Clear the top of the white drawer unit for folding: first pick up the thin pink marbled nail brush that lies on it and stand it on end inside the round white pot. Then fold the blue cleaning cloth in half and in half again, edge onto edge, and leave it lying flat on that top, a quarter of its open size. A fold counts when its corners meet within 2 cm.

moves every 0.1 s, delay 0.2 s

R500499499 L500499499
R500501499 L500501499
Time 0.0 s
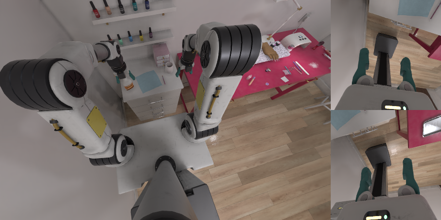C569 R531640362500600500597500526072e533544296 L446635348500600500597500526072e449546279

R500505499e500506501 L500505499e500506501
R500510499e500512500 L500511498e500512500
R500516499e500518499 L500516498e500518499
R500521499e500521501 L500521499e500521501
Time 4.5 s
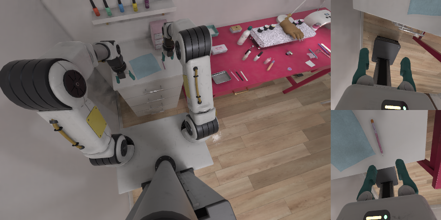C568 R505642402497599512597499526043e521558325 L445633351500600500597500525072e448543282

R489515519503500501500
R490512516
R494507509502500501500
hold
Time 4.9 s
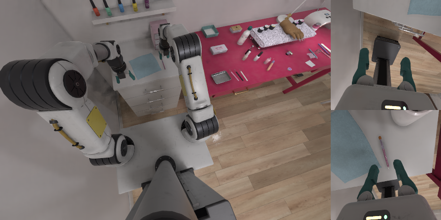C568 R500649412496599515597500526034e518568332 L445633351500600500597500525072e448543282

hold
hold
hold
hold
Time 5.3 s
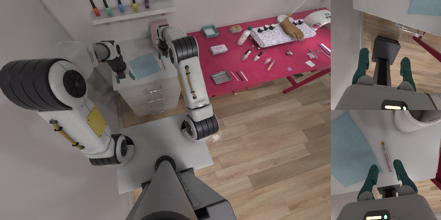C568 R498651414496599517597500526034e517571334 L445633351500600500597500525072e448543282

hold
R500498499
hold
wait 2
R500504500500500500497
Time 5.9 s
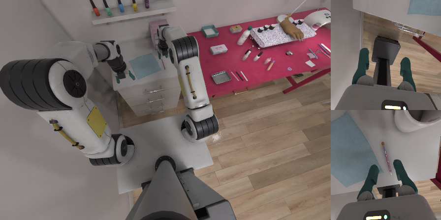C568 R498651414496598517597500526034e517570334 L445633351500600500597500525072e448543282

R499509502500500500492
R499514504
R499517504500500500487
R499517504
R499516503500500500497
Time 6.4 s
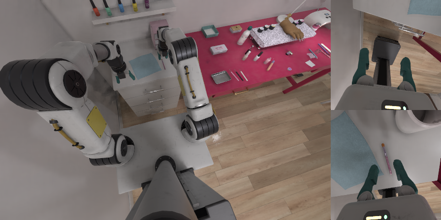C569 R495657410496599516597500526030e515576330 L443635345500600500597500526072e446545276

R499514503
R499512503
R500506502
R500502500
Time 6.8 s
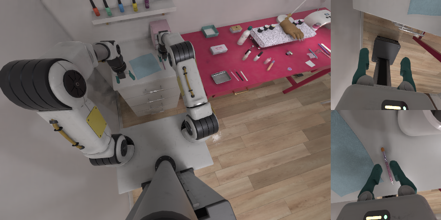C568 R497661417496599516597500526018e516579338 L445633351500600500597500525072e448543282

hold
hold
R501501499
R501503499
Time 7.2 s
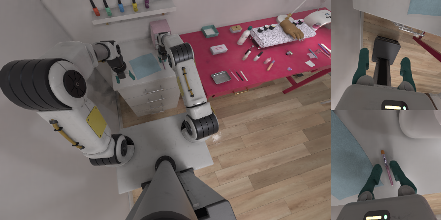C568 R497663418496599516597500526018e516581339 L445633351500600500597500525072e448543282

R501505499
R500505500
R500505500
R500504499
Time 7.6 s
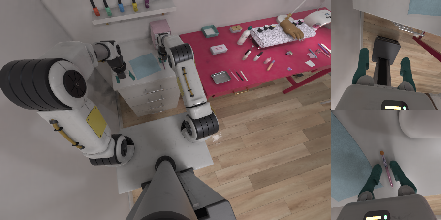C568 R497665418496599516597500526018e516581339 L445633351500600500597500525072e448543282

R501502499
hold
hold
R500499499499500500494
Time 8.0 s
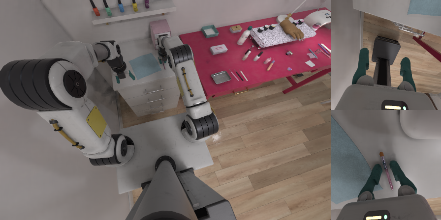C569 R495669413496599516597500526018e514585334 L443635345500600500597500526072e446545276

hold
hold
R500499499501500500504
hold
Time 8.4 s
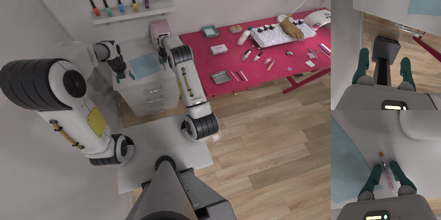C569 R495669413496599515597500526018e514586334 L443635345500600500597500526072e446545276

hold
hold
R500499499500500500496
hold
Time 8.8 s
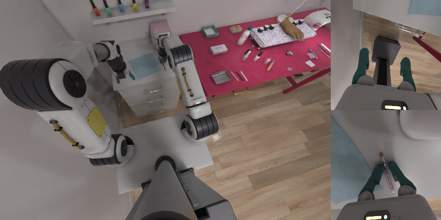C569 R495669413496599516597500526012e514585334 L443635345500600500597500526072e446545276

hold
hold
R500499499500500500495
hold
hold
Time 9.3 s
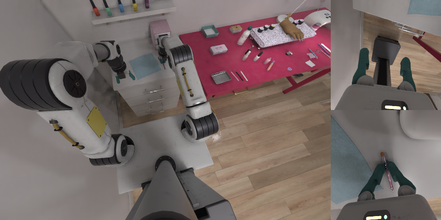C568 R497667418496599516597500526006e516583340 L445633351500600500597500525072e448543282

hold
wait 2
R500496499
R500492499
R500489499501500500500
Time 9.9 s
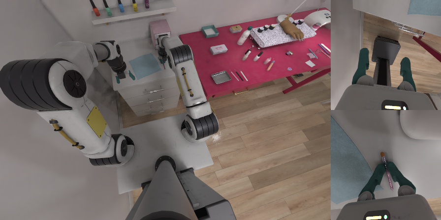C568 R497667418496599516597500526004e516583340 L445633351500600500597500525072e448543282

R500488499
R500488499501500500500
R500488500501500500500
R501489500
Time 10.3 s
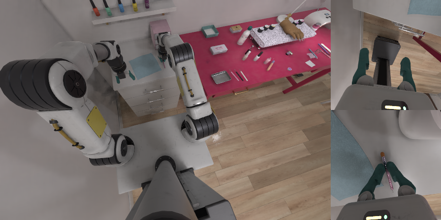C569 R495665413496598517597500526004e514583333 L443635345500600500597500526072e446545276

R501491499501500500500
R501494499
hold
R500499499
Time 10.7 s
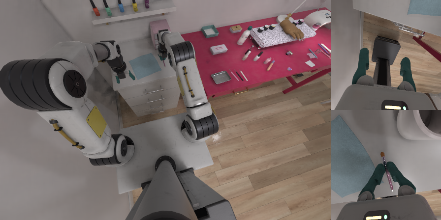C569 R495661413496598518597500526004e514581332 L443635345500600500597500526072e446545276

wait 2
R500493499503500501500
R501487499506500502500
R501483500508500502500
R502483501508500502500
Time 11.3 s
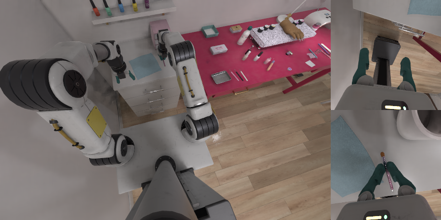C568 R498658419495598519597500526004e517577337 L445633351500600500597500525072e448543282

R502481502509500502500
R503480503510500503500 L500499499
R503478502511500503500
R503478502511500503500
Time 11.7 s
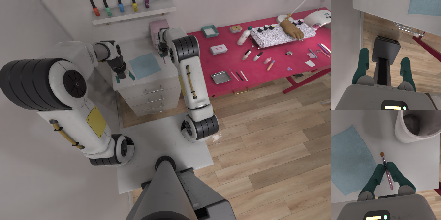C569 R496654414492595531597500526004e516571328 L443635345500600500597500526072e446545276

R503478503512500503500
R504479505512500503500
R504479505513500504500
R504480505513500504500
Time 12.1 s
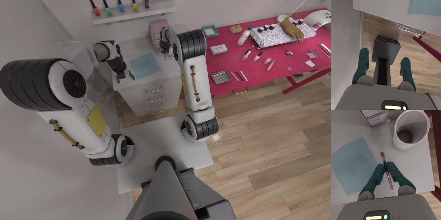C568 R499643421488588545597499526004e520562328 L445632351500600500597500525072e448543282

R505480505514500504500
R506481506514500503500
R506482507514500504500
R506482509514499504500
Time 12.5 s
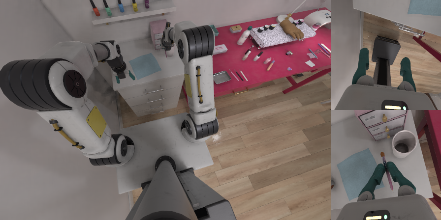C568 R501635423484578561597500526004e524556324 L445633351500600500597500525072e448543282

R507482511514499504500
R507482512514500504500
R507484512514500504500
R506486512514500504500
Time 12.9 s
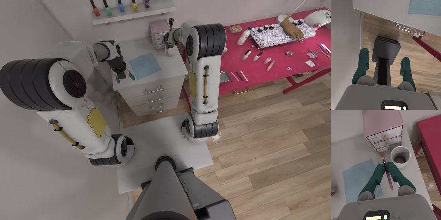C568 R504628427480564575597499526004e530554323 L445632351500600500597500525072e448543282

R506488512514500504500
R506490513514500504500
R506492512513500503500
R506494512512500503500
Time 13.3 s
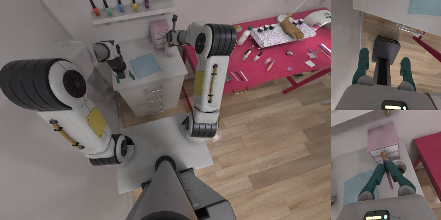C568 R506622433478547585597499525004e537555325 L445632351500600500597500525072e448543282

R505496512511500503500
R504498513511499503500
R504499513510500503500
R503499514509500503500
